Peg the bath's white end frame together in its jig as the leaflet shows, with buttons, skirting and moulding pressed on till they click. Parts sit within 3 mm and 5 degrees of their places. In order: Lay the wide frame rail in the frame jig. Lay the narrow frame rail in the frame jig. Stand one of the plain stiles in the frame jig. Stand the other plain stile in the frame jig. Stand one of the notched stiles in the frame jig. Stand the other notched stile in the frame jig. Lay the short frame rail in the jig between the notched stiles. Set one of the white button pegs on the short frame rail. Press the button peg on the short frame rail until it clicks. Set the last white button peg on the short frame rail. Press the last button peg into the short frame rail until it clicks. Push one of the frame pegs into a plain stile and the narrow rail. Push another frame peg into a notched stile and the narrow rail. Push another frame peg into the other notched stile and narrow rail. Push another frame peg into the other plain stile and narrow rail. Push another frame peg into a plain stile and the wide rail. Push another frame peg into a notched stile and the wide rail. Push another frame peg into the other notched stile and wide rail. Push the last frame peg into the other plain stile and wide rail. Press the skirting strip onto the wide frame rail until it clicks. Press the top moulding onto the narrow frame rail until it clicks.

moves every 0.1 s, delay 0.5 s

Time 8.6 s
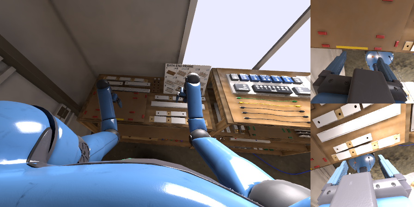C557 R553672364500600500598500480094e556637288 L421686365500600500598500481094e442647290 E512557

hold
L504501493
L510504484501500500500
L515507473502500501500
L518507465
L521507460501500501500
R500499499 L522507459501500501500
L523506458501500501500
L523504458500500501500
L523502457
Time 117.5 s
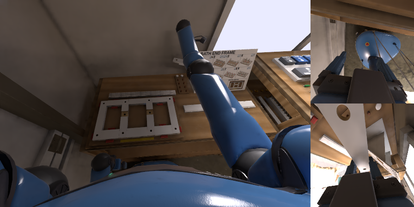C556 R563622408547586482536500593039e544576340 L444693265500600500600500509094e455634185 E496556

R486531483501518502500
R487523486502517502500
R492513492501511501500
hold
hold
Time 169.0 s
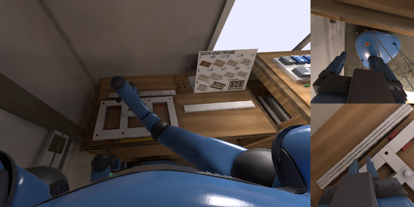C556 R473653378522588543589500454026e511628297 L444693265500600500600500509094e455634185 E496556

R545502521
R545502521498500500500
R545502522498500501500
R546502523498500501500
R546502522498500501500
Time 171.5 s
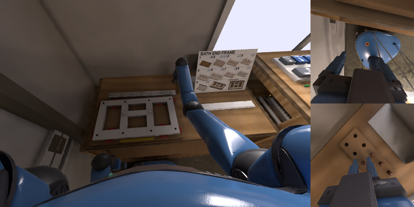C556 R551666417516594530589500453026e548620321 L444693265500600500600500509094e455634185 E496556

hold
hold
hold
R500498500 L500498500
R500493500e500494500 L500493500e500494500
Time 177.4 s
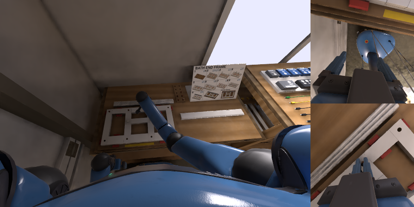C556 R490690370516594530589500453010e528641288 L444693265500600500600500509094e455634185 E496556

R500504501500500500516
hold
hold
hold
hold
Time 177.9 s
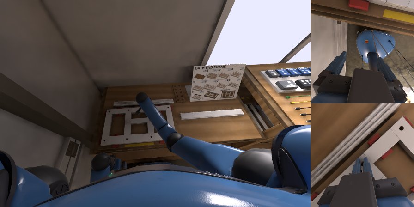C556 R490692370516594530589500454010e528642288 L444693265500600500600500509094e455634185 E496556

hold
hold
hold
R504489502
R510479506501500499500
R523479516503500499500
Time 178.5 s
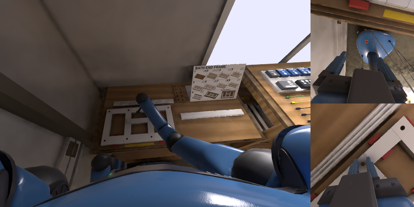C556 R490692370516594530589500453026e528641288 L444693265500600500600500509094e455634185 E496556

R536486524504501499500
R543492528503501498500
R544496529503500498500
R544498530503500498500
R544499529503500498500
R544500529503500498500
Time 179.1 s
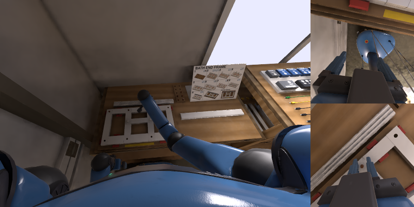C556 R498685375517593533588501453026e531642289 L445693265500600500600500509094e455634186 E496556

R544501528503500498500
R545501529503500498500
R545501529503500499500
R544502529503500499500
R542504529503500498500
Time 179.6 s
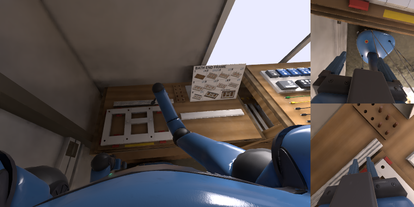C556 R522684391520590538588500453026e539640296 L444693265500600500600500509094e455634185 E496556

R539505527504500498500 L500500500
R535506523504500498500
R526507518503500499500
R517508513502500499500
R508505506
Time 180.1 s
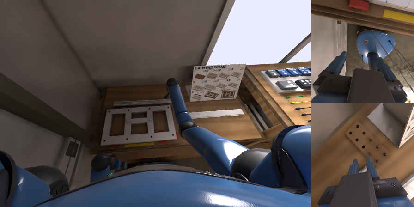C556 R546685408522588542588500453026e547635305 L444693265500600500600500509094e455634185 E496556

hold
R500499500501500500500
hold
R500500500
R500502500
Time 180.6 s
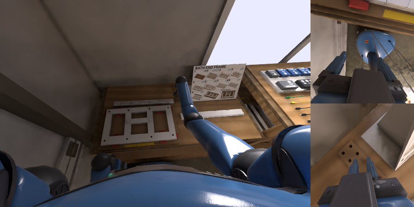C556 R561689418525585546588500453026e551630312 L444693265500600500600500509094e455634185 E496556

R500508500
R500513500
R500514499
R500511500500499499473
R500507500
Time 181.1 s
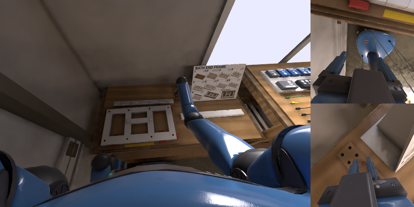C556 R561689418525585547588500453026e551630311 L444693265500600500600500509094e455634186 E496556

R500502500500500500500
hold
R500500500
hold
hold
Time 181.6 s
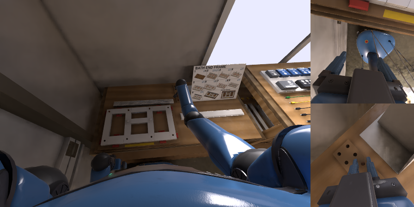C556 R561696418525585547589500454026e551629313 L444693265500600500600500509094e455634185 E496556

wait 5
R500501499
hold
hold
R499488499
R497477497
R488473486
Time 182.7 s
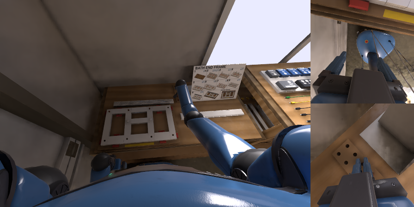C556 R561696418525585547589500454010e551629313 L444693265500600500600500509094e455634185 E496556

R479478472
R473484464
R470489461
R469493460
R470497460
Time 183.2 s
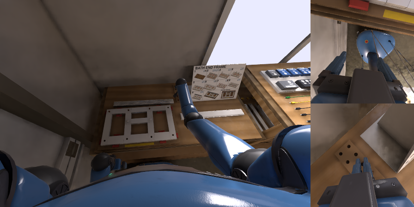C556 R560689417525585547589500454010e550633308 L444693265500600500600500509094e455634185 E496556

R470499460
R471499461
R473499464
R475501467
R481504475
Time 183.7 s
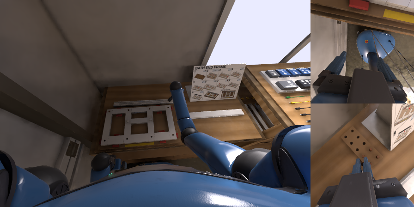C556 R545682397525585547589500454010e546645289 L444693265500600500600500509094e455634186 E496556

R487506483
R494505491
hold
hold
hold
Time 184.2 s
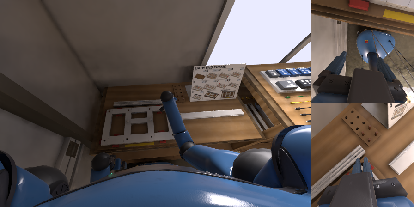C556 R530682377525585547589500454010e545650276 L444693265500600500600500509094e455635186 E496556

R499504500500501501500
R498508500
R499508500
R500506500
R500505500
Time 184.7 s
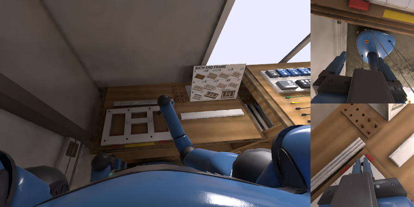C556 R528684373525585547589500454010e545650274 L444693265500600500600500509094e455634185 E496556

R500504500
R500503500
R500501500
hold
hold
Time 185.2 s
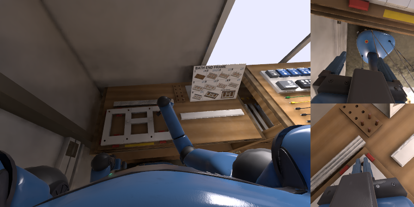C556 R528687373525585547588500453010e545650274 L444693265500600500600500509094e455634185 E496556

hold
hold
hold
R500499500
hold
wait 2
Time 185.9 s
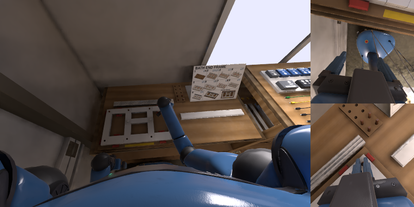C556 R528688373525585547588500453010e545651273 L444693265500600500600500509094e455634185 E496556

R499501500
R499503500
R500504500
R500504500500500500500
R500505500
R500505500
R500506500
R500505500500500500516
hold
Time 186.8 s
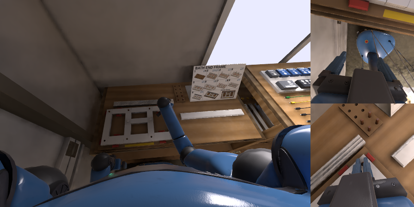C556 R528690373525585547588500453010e545651273 L444693265500600500600500509094e455634185 E496556

hold
hold
hold
hold
hold
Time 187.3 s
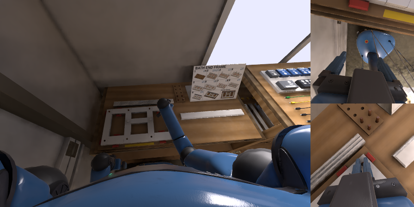C556 R528692373525585547588500453010e545651273 L444693265500600500600500509094e455634185 E496556

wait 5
R500489500
R499479501
R493483506
R488494510
R492502508
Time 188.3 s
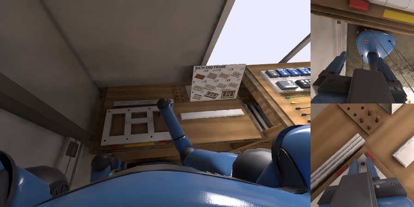C556 R528692373525585547588500453026e545651273 L444693265500600500600500509094e455634185 E496556

R497506504
R500507501
R500506500
R500506499
R500506499
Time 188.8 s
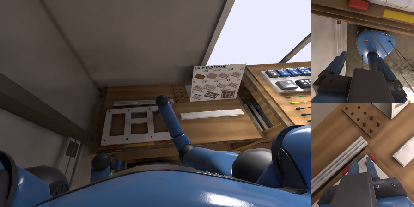C556 R525686376525585547588500453026e543649277 L444693265500600500600500509094e455634186 E496556

R500504500
hold
hold
R504494503498500501500
R508486508497500502500
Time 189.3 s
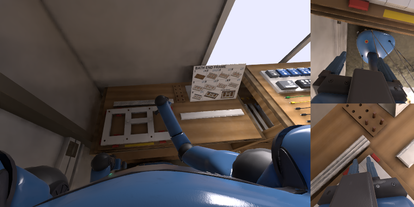C556 R524689376525585547588500453026e543649277 L444693265500600500600500509094e455634186 E496556

R516485518497500502500
R525490526496500503500
R529496531495500503500
R529501533495500502500
R528504532495500502500
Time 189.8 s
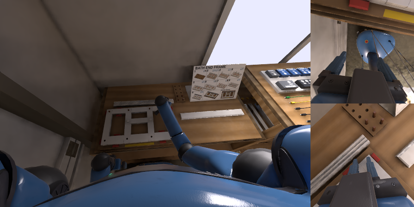C556 R525688377525586546588500453026e543649279 L444693265500600500600500509094e455634186 E496556

R528505530496500503500
R525506527496500503500
R522507523497500502500
R517508518497500502500
R511509512497500502500
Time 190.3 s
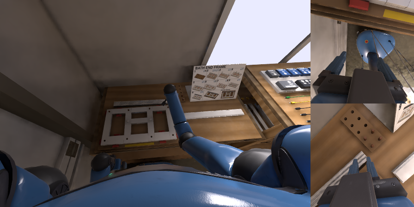C556 R539685393521590538588500453026e545642295 L444693265500600500600500509094e455634185 E496556

R505505506
hold
R500499500
hold
R500501500
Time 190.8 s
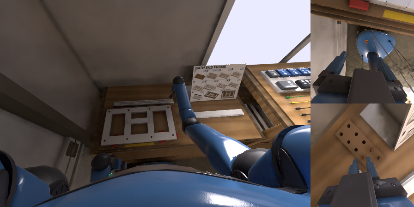C556 R551690406516594530588500453026e549633309 L444693265500600500600500509094e455634185 E496556

R500506500500499500500
R500512501
R500513500499500500500
R500510500500500499473
R500505500
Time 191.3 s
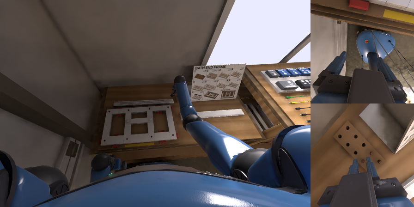C556 R552690407516594530588500453026e550632309 L444693265500600500600500509094e455634186 E496556

R500503500500500500500
hold
hold
hold
hold
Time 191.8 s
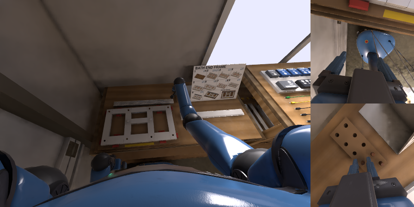C556 R552696407516594530588500453026e549632310 L444693265500600500600500509094e455634185 E496556

hold
R501487498
R500475495
R497474480
R493479463
R490485454
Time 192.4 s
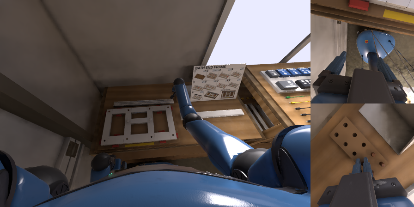C556 R552696407516594530588500453010e549631310 L444693265500600500600500509094e455634185 E496556

R488490452
R488495450
R489497450
R488499450
R487500449
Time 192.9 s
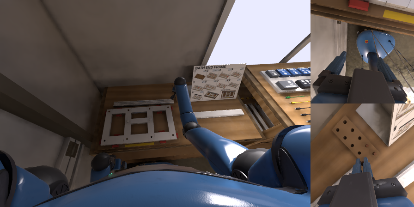C556 R549684393516594531588500453010e549641297 L444693265500600500600500509094e455635185 E496556

R488499448
R489498448
R490498449
R490500449
R490501449
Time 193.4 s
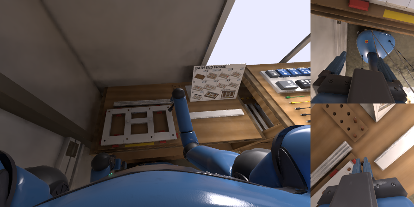C556 R543682366516594531588500453010e550651273 L444693265500600500600500509094e455635185 E496556

R489501449
R490502452
R492504458
R494506467
R495508477
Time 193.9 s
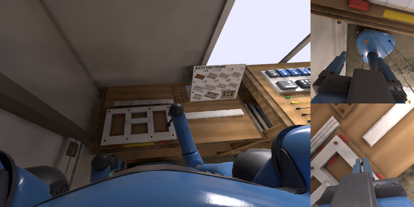C556 R538681337516594531588500453010e555654250 L444693265500600500600500509094e455634185 E496556

R497506488
R498502496500500501500
hold
R500500500
hold
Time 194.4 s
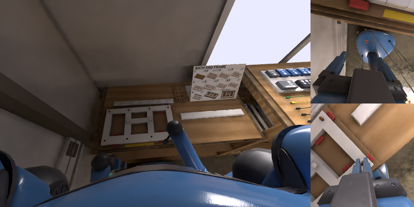C556 R534684317517594530588500453010e565652235 L444693265500600500600500509094e455635186 E496556

R501505501
R501509502
R500508501
R500506500
R501505500
R501504500
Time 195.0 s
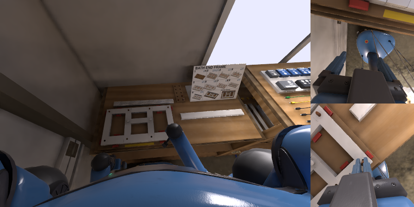C556 R533685316516594530588500453010e566652234 L444693265500600500600500509094e455634186 E496556

hold
R500501500
hold
hold
R500501500
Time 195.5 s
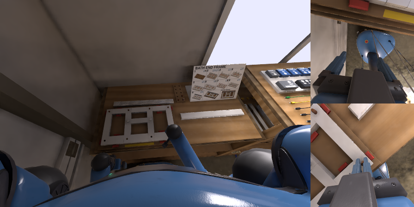C556 R534688316516594530588500453010e566652233 L444693265500600500600500509094e455634186 E496556

R501503500
R501504500
R501504500
R501505500
R501506500
R501508500
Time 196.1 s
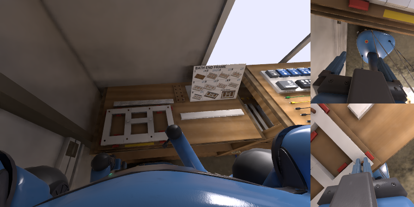C556 R534689316516594530588500453010e566652232 L444693265500600500600500509094e455634186 E496556

R501509501499501500516
R501504501500501500500
hold
hold
hold
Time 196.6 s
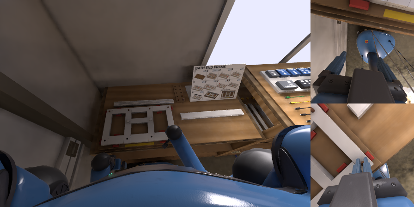C556 R534691317515594531588501453010e567652232 L445693265500600500600500509094e455635186 E496556

hold
hold
hold
R502489504
R504478511501499499500
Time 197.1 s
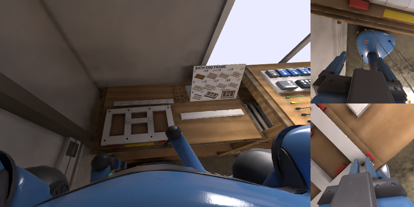C556 R534692316516594530588500452026e566651232 L444693265500600500600500509094e455634186 E496556

R508479526502498498500
R512486540503498498500
R514492549503498499500
R515496551503497499500
R516499551503497498500
R516501550503497498500
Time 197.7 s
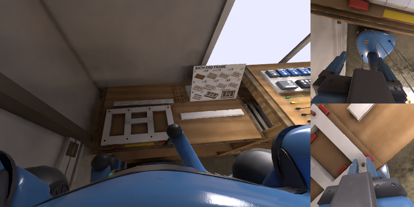C556 R535687320516594531589500453026e563653236 L444693265500600500600500509094e455634186 E496556

R515501549503497499500
R515500549503497499500
R515500550503498498500
R514501550503498498500
R514502550503497499500
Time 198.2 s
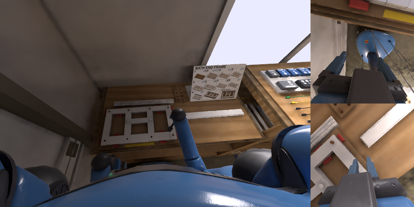C556 R543684347517591537591500458026e554654254 L444693265500600500600500509094e455634185 E496556

R515503549504497499500
R516503549504497499500
R515503549503497499500
R514504545503497499500
R512506539503497499500
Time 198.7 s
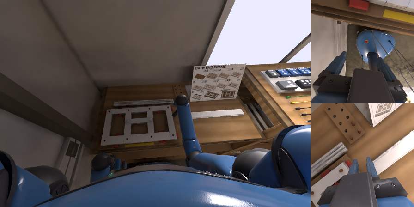C556 R552685374517589542593500462026e552651275 L444693265500600500600500509094e455634185 E496556

R508507531503497500500
R505508522503498500500
R502505511
R500502503501499500500
R499500500
